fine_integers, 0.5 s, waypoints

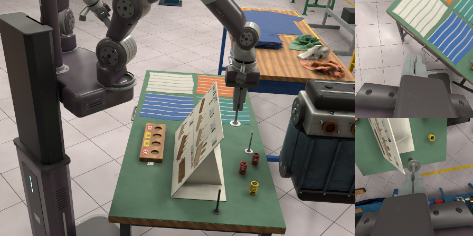R 264 -536 1183, 0 -1 -100, 70 -71 1, 6. L 430 377 1157, 53 -14 -84, -26 -96 -1, 6. Base. Camera -600 -1136 1732, 61 61 -51, 73 -68 6
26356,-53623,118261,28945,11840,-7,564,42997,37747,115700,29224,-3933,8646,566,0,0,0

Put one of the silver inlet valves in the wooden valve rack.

25785,-41421,118314,29050,11890,26,273,42981,37798,115700,29223,-3942,8643,337,-1,0,-2
